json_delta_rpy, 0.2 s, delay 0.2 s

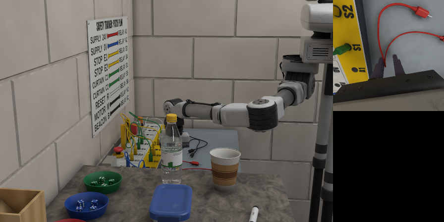R 689 172 46, 0 0 -100, -94 -34 0, 25. Base. Camera 363 1634 641, 23 -94 -25, -97 -24 0

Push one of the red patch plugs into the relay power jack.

{"arm": {"position": {"x": -18.2, "y": -11.9, "z": 25.8}, "rotation": {"roll": 6.7, "pitch": 3.3, "yaw": 9.0}}}
